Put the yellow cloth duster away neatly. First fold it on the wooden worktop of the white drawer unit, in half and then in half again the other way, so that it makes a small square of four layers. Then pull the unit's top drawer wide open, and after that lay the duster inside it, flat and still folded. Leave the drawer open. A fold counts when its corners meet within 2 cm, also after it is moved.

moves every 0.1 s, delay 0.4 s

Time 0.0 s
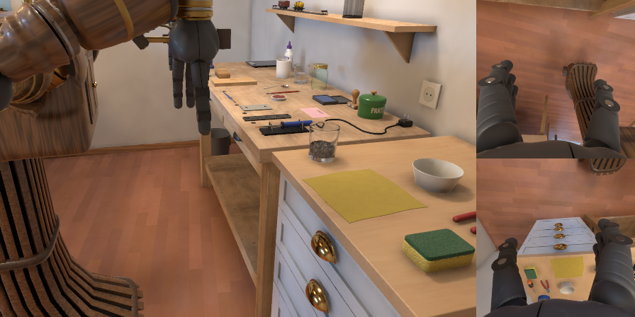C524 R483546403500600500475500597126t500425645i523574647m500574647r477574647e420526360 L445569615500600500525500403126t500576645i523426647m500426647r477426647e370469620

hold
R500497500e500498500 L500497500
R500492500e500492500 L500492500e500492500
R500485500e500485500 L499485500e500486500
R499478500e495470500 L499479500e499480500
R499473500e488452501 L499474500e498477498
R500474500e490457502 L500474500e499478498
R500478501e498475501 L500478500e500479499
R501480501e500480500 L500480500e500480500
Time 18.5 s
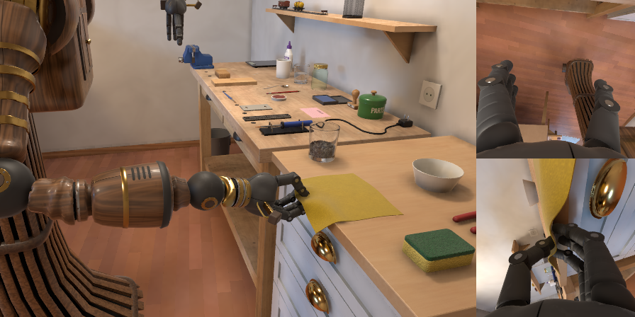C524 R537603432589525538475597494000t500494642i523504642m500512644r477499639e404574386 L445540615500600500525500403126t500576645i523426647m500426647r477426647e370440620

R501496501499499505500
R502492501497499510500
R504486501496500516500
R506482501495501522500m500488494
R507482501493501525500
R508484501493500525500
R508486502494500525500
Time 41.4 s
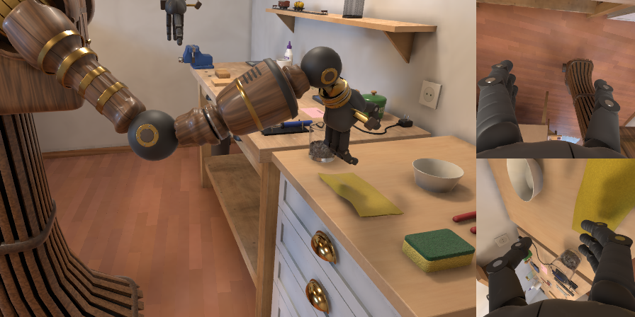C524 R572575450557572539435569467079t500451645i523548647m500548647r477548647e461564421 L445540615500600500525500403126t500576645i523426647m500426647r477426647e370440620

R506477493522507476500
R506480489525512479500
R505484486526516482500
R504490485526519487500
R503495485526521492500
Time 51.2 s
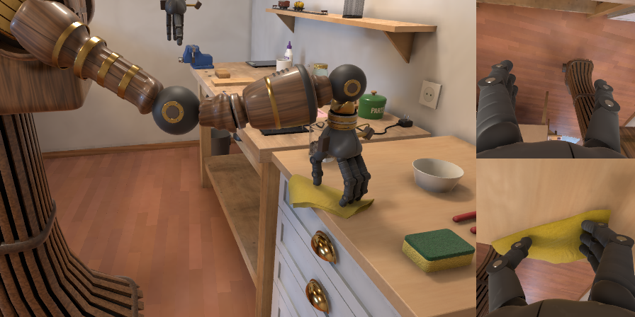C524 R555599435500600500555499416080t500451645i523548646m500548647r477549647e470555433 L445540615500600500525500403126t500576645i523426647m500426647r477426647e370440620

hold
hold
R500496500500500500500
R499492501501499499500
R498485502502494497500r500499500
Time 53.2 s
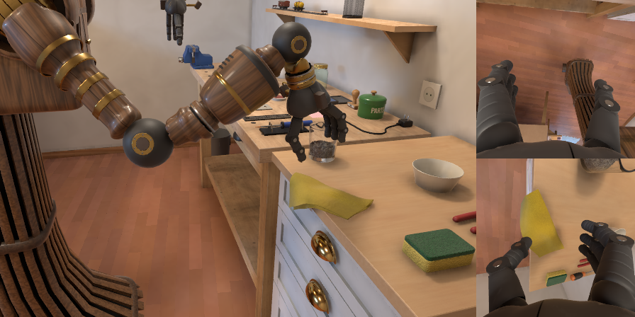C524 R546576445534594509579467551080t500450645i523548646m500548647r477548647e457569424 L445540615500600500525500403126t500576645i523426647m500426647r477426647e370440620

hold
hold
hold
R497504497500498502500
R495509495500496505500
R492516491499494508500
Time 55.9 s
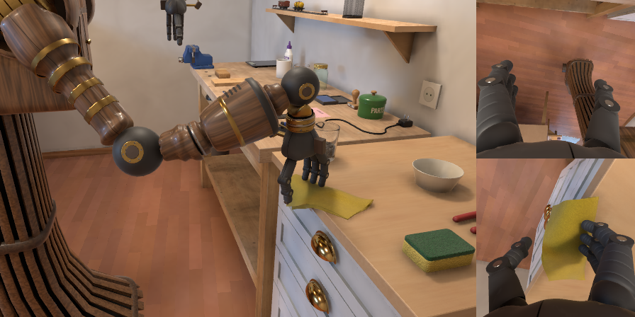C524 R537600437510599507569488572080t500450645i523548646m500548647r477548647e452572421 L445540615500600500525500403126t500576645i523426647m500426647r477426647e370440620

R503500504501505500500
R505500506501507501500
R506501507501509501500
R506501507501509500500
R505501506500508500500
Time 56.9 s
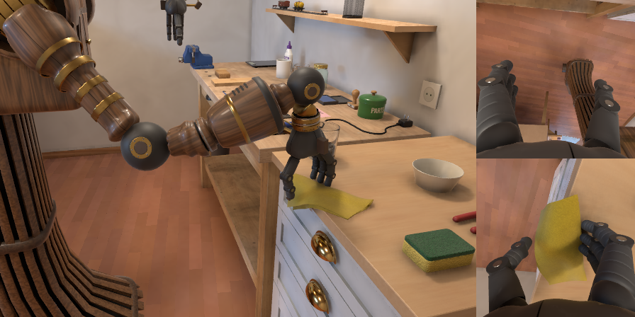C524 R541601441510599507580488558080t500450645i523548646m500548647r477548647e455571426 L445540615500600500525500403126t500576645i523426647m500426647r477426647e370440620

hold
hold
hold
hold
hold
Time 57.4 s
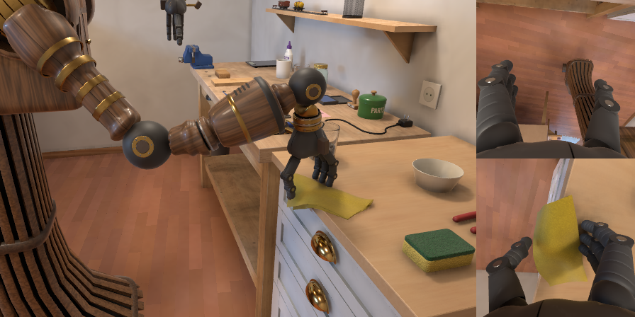C524 R542601442510599507582488556080t500450645i523548646m500548647r477548647e456571427 L445540615500600500525500403126t500576645i523426647m500426647r477426647e370440620

hold
hold
hold
hold
hold
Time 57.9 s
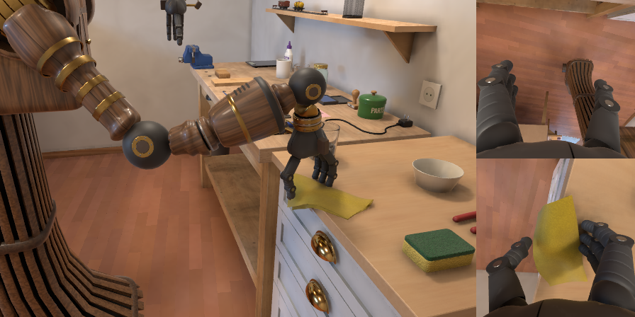C524 R542601442510599507582488556080t500450645i523548646m500548647r477548647e456571427 L445540615500600500525500403126t500576645i523426647m500426647r477426647e370440620

hold
R499495499
R498491498500499500500
R496490495499495500500
R493491491499491499500
R491495489499488499500
R491500489499487499500
R494505492499491500500
R498508497
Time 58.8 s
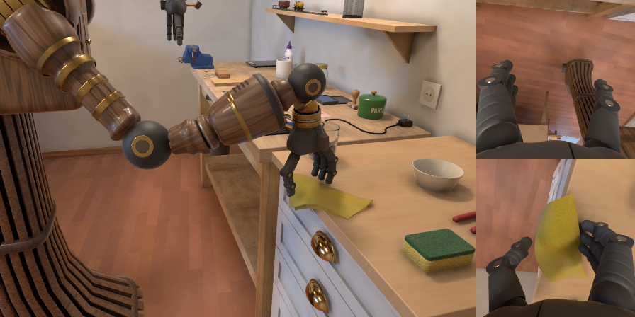C524 R541598441510599507580488559080t500450645i523548646m500548647r477548647e456571425 L445540615500600500525500403126t500576645i523426647m500426647r477426647e370440620

R500508499500499500500
R500505500
R499502500
hold
hold
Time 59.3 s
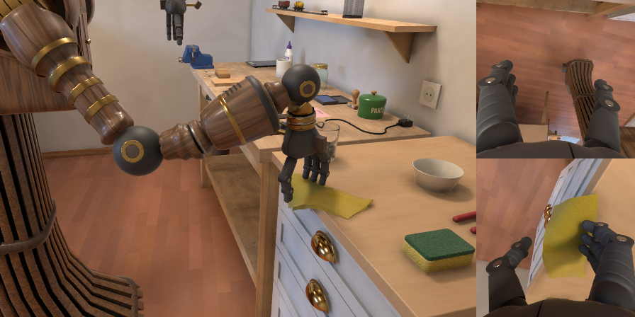C524 R538599436510599507569488572080t500450645i523548646m500548647r477548647e453572420 L445540615500600500525500403126t500576645i523426647m500426647r477426647e370440620

hold
hold
hold
hold
hold
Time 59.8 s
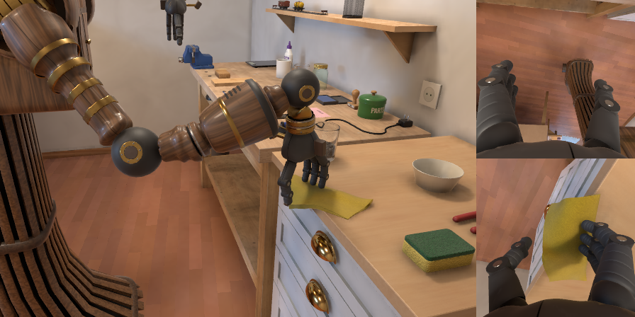C524 R537600436510599507568488572080t500450645i523548646m500548647r477548647e452572420 L445540615500600500525500403126t500576645i523426647m500426647r477426647e370440620

hold
hold
hold
hold
hold
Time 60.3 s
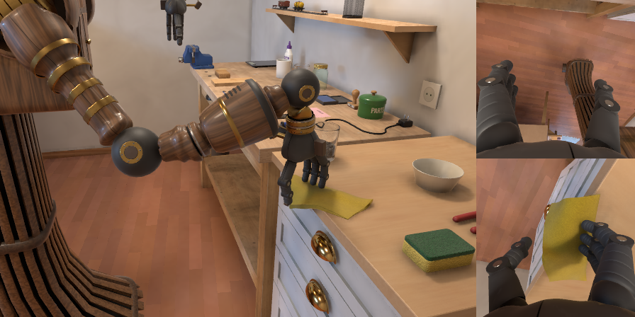C524 R537600436510599507568488572080t500450645i523548646m500548647r477548647e452572420 L445540615500600500525500403126t500576645i523426647m500426647r477426647e370440620

hold
hold
hold
R500501500
hold
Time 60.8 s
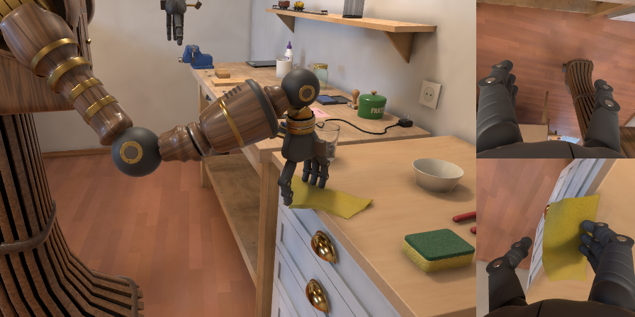C524 R537600436510599507568488572080t500450645i523548646m500548647r477548647e452572420 L445540615500600500525500403126t500576645i523426647m500426647r477426647e370440620

R500501500
R500502500i500500501
hold
hold
hold
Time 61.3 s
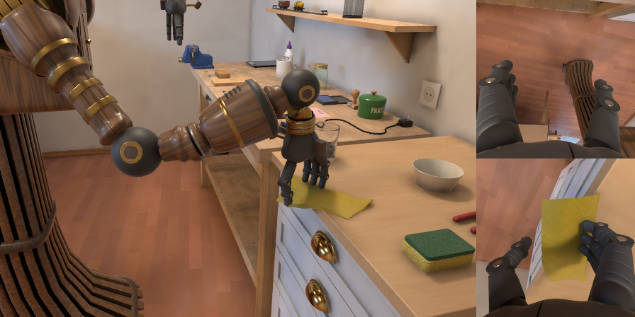C524 R538601436510599507568488572080t500450645i523548646m500548647r477548647e452572420 L445540615500600500525500403126t500576645i523426647m500426647r477426647e370440620

hold
hold
hold
hold
hold
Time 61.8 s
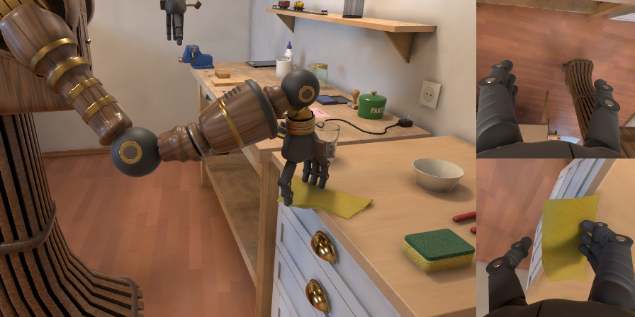C524 R538601437511599508568487572080t500451645i523548647m500548647r477548647e452572420 L445540615500600500525500403126t500576645i523426647m500426647r477426647e370440620

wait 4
R500502500499501501500
R501502501499502501500
R503503503500504501500
R504503504500506501500
R505503505500507501500
R505503506500507501500
R505503506500507501500
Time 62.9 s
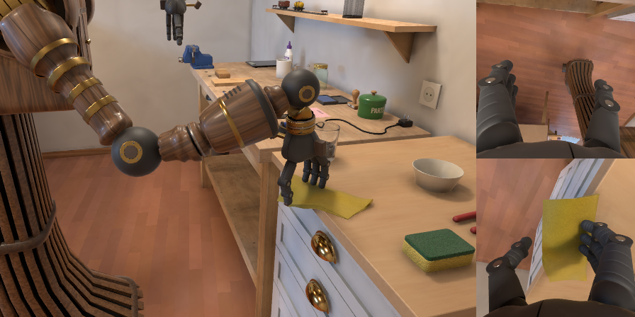C524 R538601437510599508569487571080t500451645i523548647m500548647r477548647e452572420 L445540615500600500525500403126t500576645i523426647m500426647r477426647e370440620

R505503506500507501500i500501500
R505503505499506501500
R503503504499505501500
R502503502
R501503501i500502500
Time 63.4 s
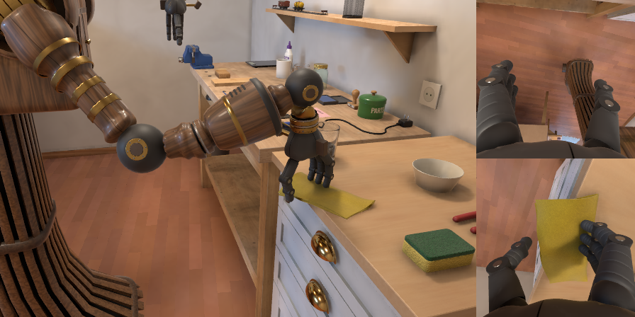C524 R540601439510599508577487562080t500451645i523547647m500548647r477548647e454572423 L445540615500600500525500403126t500576645i523426647m500426647r477426647e370440620

hold
R500503500500501501500
hold
Rr500501500
Ri500501501
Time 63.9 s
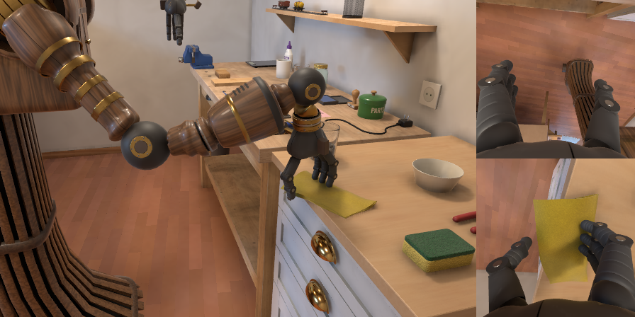C524 R542601441511599507581487556080t500451645i523547646m500548647r477548647e455571426 L445540615500600500525500403126t500576645i523426647m500426647r477426647e370440620

R500499500500500500500
R500497500
R500492500499500500500
R500484500499500499500i500499500
R501477502500500497500
R503472503501500494500
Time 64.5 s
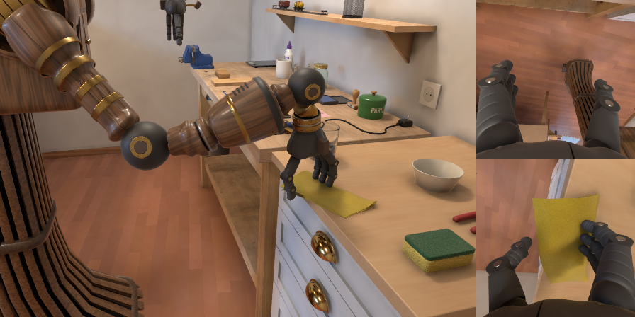C524 R542601441511599508582486556080t500451645i523549647m500548647r477548647e455571425 L445540615500600500525500403126t500576645i523426647m500426647r477426647e370440620

R505470505501500492500
R507471506501500490500
R507476506500500491500
R504483504500501494500
R502490502500501496500
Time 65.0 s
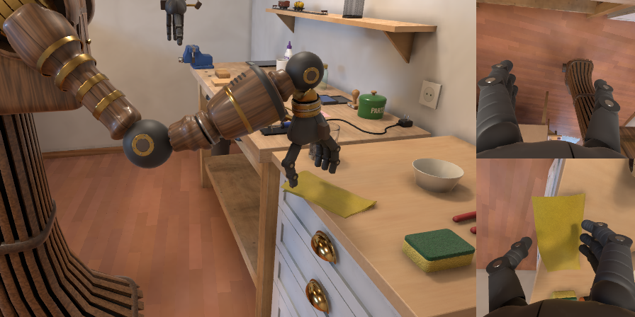C524 R543591442516598508581482556080t500451645i523549647m500548647r477548647e456570425 L445540615500600500525500403126t500576645i523426647m500426647r477426647e370440620

hold
hold
R500500500
hold
hold
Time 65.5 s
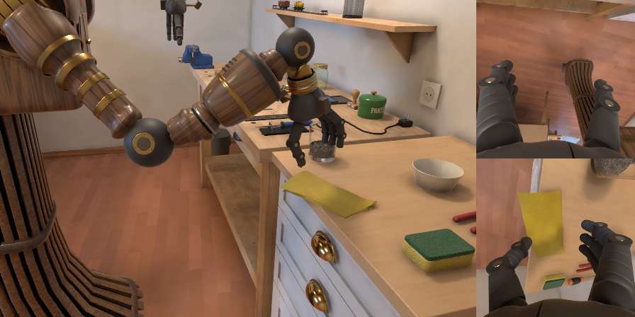C524 R546580445530595508578471555080t500451645i523549647m500548647r477548647e457569424 L445540615500600500525500403126t500576645i523426647m500426647r477426647e370440620

R497501501498493498500t500504500i500497500m500496500r500496500
R494502501496485495500i500496499m500495500r500495500
R490504501493476491500t500504500m500495500r500495500
R486505502489467487500t500503500i500496500m500496500r500496500
R483507503486461485500i500497500
R482507503483459484500t500502500
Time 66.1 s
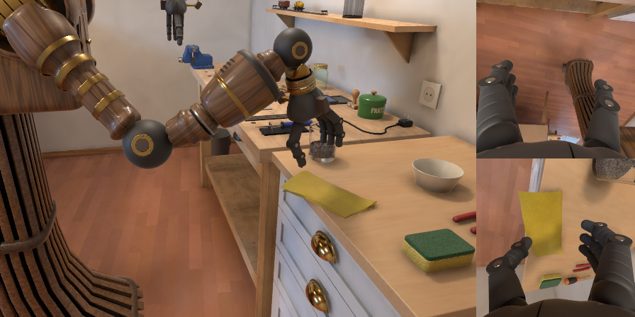C524 R545580445532595508573470561077t500452645i523547647m500547647r477547647e456570424 L445541615500600500525500403126t500576645i523426647m500426647r477426647e370440620

R482508504481459483500t500502500i500497500m500497500r500497500
R483508504479461482500t500501500i500499500m500499500r500499500
R484509503477462482500t500501500m500501500
R484511501476463481500m500501500r500501500
R486513499474465479500
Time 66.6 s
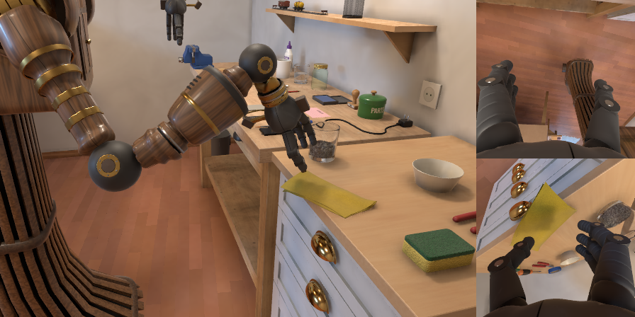C524 R537583446549586513509480598069t500455645i523543646m500542647r477542647e442577414 L445540615500600500525500403126t500576645i523426647m500426647r477426647e370440620

R487514498473467478500
R487515497471468478500
R488516497469470477500
R489517497468473476500
R490518497469476476500
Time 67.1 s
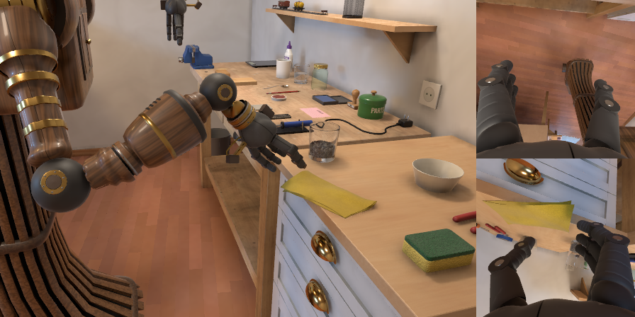C524 R529589447569570518446534577068t500456645i523542647m500542647r477542647e422581400 L445540615500600500525500403126t500576645i523426647m500426647r477426647e370440620

R493521498473482476500
R498524499480488477500
R505524502489494481500
R512521504497497486500
R519513506500499492500
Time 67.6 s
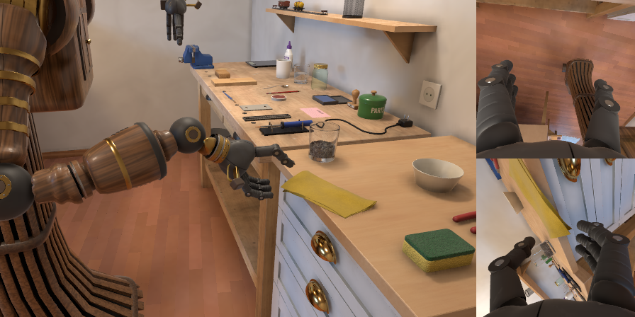C524 R524598446585547523450586509068t500456645i523542647m500542647r477542647e401579391 L445540615500600500525500403126t500576645i523426647m500426647r477426647e370440620

R523506507501500497500
R524501507501500499500
R522499505
R516499504
R510499502
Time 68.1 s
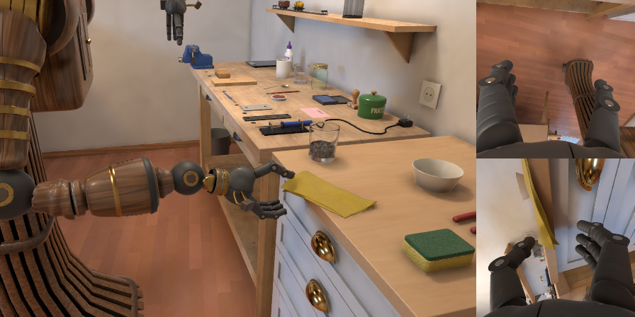C524 R530608447593526525475596493068t500456645i523542647m500542647r477542647e394587404 L445540615500600500525500403126t500576645i523426647m500426647r477426647e370440620

R505499501
hold
hold
hold
R498498500t500508500i500492500m500492500r500492500
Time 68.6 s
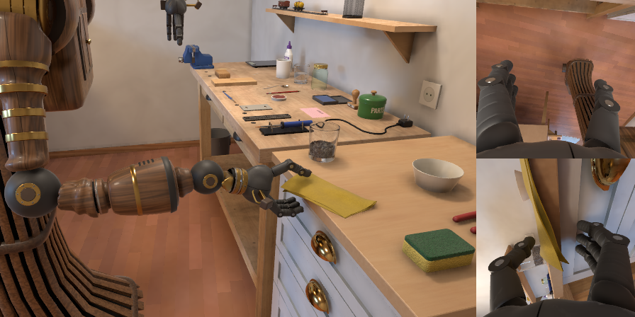C524 R539608450593526525475597494068t500456645i523542647m500542647r477542647e402590411 L445540615500600500525500403126t500576645i523426647m500426647r477426647e370440620

R497497499t500512500i500488500m500488500r500488500
R495496498t500512500i500488500m500488500r500488500
R493494498t500512500i500488500m500488500r500488500
R492493498t500512500i500489500m500489500r500489500
R492493498t500503500i500498500m500498500r500498500
R494493499t500511497i500495499m500494499r500494499
R496494499t500502500i500499500m500499500r500499500
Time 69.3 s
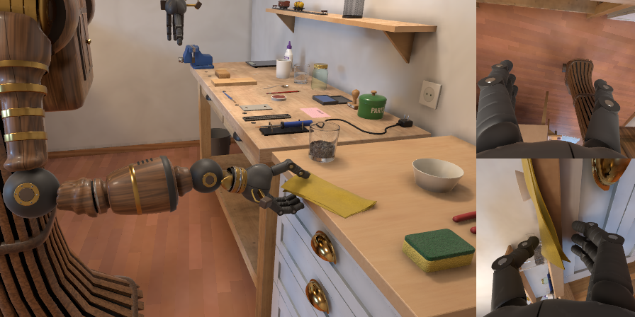C524 R538607450593526525475597494050t500465645i523532647m500532647r477532647e401590410 L445540615500600500525500403126t500576645i523426647m500426647r477426647e370440620

R498495499t500509498i500495499m500495499r500494499
R499497499t500501501i500498500m500498500r500498500
Rt500505499i500497499m500497499r500497499
Rt500499501i500499500m500500501r500500501
Rt500503499i500499500m500499500r500498500
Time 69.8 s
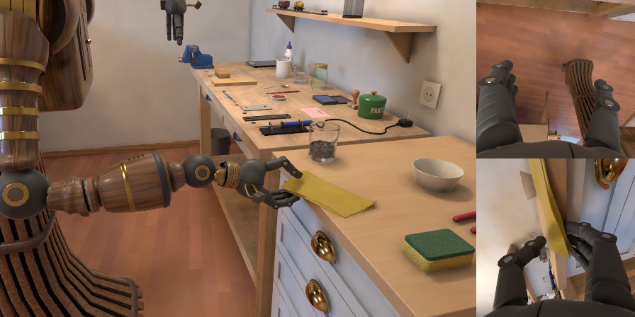C524 R534604449593526525475597494029t500476644i523523646m500523646r477523646e399588406 L445540615500600500525500403126t500576645i523426647m500426647r477426647e370440620

Rt500498501i500500501m500500501r500501501
Rt500507501i500494501m500493501r500493500
Rt500518494m500487496r500493500
Rt500519494i500493500m500487496
Rt500519492m500487495
Rt500516493m500488494
R499500500
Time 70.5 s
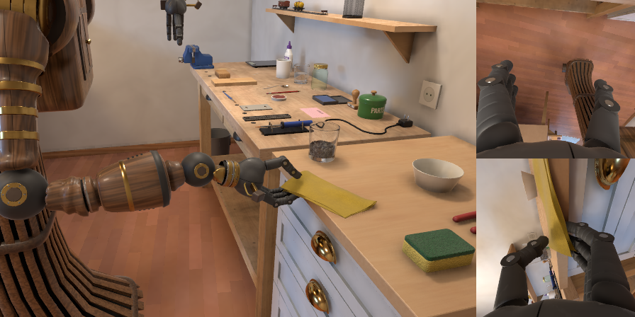C524 R534603449593526525475597494023t500480645i523520647m500520647r477520647e399588405 L445540615500600500525500403126t500576645i523426647m500426647r477426647e370440620

Rm500488494
hold
hold
Rm500488494
hold
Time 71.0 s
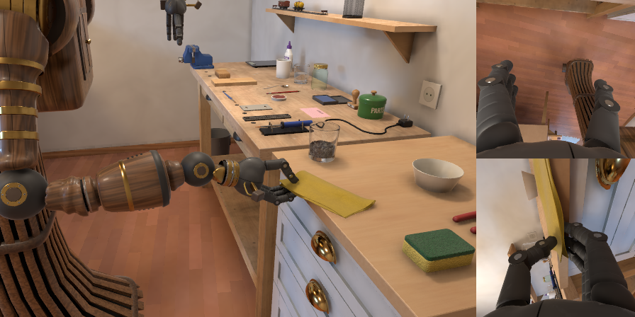C524 R534603449593526525475597494001t500494641i523513647m500512644r477513646e399588405 L445540615500600500525500403126t500576645i523426647m500426647r477426647e370440620

Rm500488495
hold
R500500500501500500500
R501497499506501502500
R502493498513501505500
R503487496522501508500
R504483494530502511500
R506481491535503514500
R508480488537504516500
R510482485537504518500m500488495
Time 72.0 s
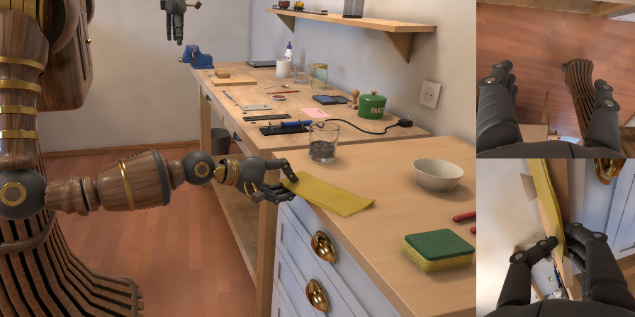C524 R534602448593526527472596504001t500495641i523513647m500514644r477513646e400587403 L445540615500600500525500403126t500576645i523426647m500426647r477426647e370440620

R512485483536504519500
R513487482534504518500
R513490482531504518500
R514493480531504520500
R516495479532505522500
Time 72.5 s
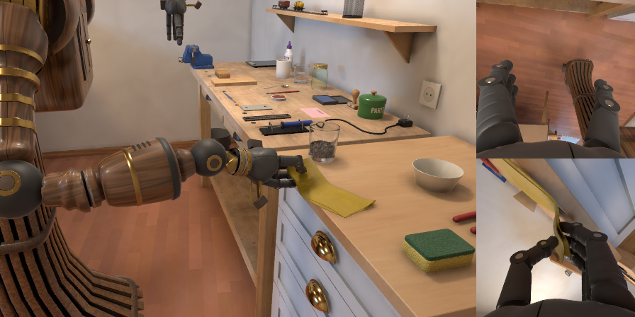C524 R538592443587530540451562561000t500496641i523513647m500514645r477513646e408575387 L445540615500600500525500403126t500576645i523426647m500426647r477426647e370440620

R516497479532506524500
R515500479532506525500
R515503480531506526500
R514506483530507527500
R512508485528507528500
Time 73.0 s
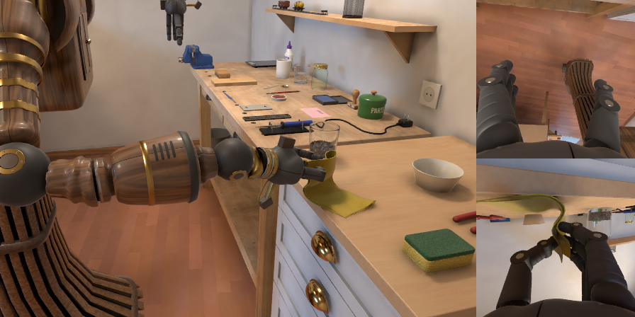C524 R546587432578533552446494584000t500497640i523513647m500515645r477513647e417565380 L445540615500600500525500403126t500576645i523426647m500426647r477426647e370440620

R510510487527507528500
R509511491525507528500m500488495
R507512494523507527500
R504509496518506522500
R502507498512504516500
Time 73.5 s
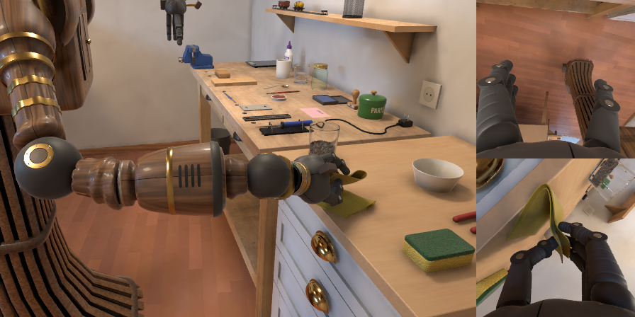C524 R554590422567537564478427565000t500498640i523513647m500515645r477513647e429564384 L445540615500600500525500403126t500576645i523426647m500426647r477426647e370440620

R501503499506502509500
Rt500510494
Rt500513492
hold
R500500500t500513493
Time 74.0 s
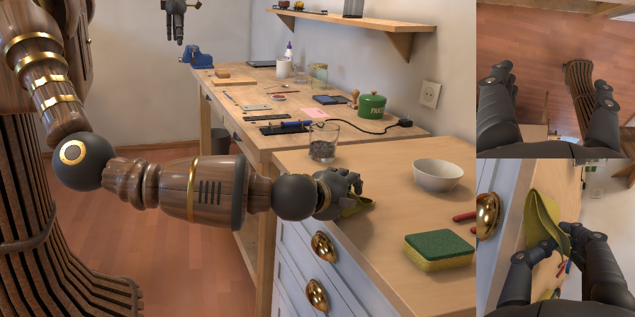C524 R557595419558539572522408532000t500498640i523513647m500516645r477513647e439564391 L445540615500600500525500403126t500576645i523426647m500426647r477426647e370440620

Rt500503499i500505500m500499500r500505500
Rt500493505i500507500m500510502r500507500
Rt500491505i500507500m500510502r500507500
Ri500508500m500510501r500508500
Rt500492503i500508500m500508500r500508500
Rt500490504i500509500r500509500
Rt500489504i500508500r500508500
